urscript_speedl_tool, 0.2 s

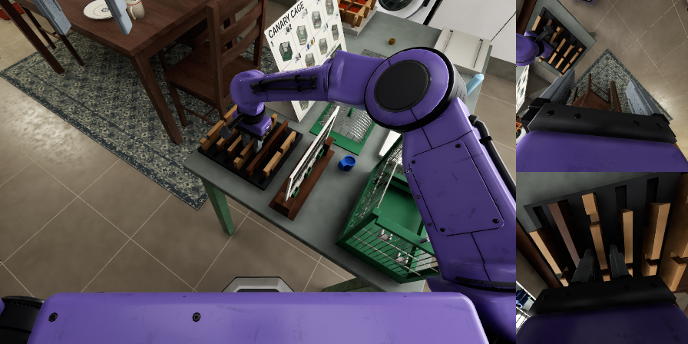R -17 587 433, 0 100 0, -83 0 56, 30. L -273 222 410, 0 100 0, -100 0 0, 94. Base. Head 0 60. Camera 633, 0 87 50, 100 0 0

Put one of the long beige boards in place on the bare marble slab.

speedl(in_tool([0.000, 0.000, 0.000, 0.00, 0.00, 0.00]), a=5) # right
rq_move(255) # right
speedl(in_tool([0.000, 0.000, 0.000, 0.00, 0.00, 0.00]), a=5) # left
rq_move(0) # left
set_base([0.000, 0.000, 0.00])
set_head([0.00, 0.00])
